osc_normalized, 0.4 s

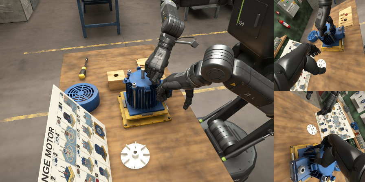R 509 105 191, 9 -8 -99, 65 76 0, 11, tips 18 29 107, 17 65 108, 6 43 74, -10 40 66, -21 39 59. L 497 288 243, 0 0 -100, -57 82 0, 59, tips 15 -10 125, 21 -84 126, 4 -84 125, -13 -85 122, -28 -87 109. Base. Camera 720 756 702, -15 -76 -64, -98 20 -1

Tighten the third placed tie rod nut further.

[-0.001, 0.004, -0.013, 0.009, -0.007, 0.002, 0.78, 0.000, 0.000, 0.000, 0.000, 0.000, 0.000, 0.000, 0.000, 0.000, 0.000, 0.000, 0.000, 0.000, 0.000, 0.000, 0.000, 0.000, 0.000, 0.000, 0.000, 0.000, -0.24, 0.000, 0.000, 0.000, 0.000, 0.000, 0.000, 0.000, 0.000, 0.000, 0.000, 0.000, 0.000, 0.000, 0.000, 0.000, 0.000, 0.000, 0.000]
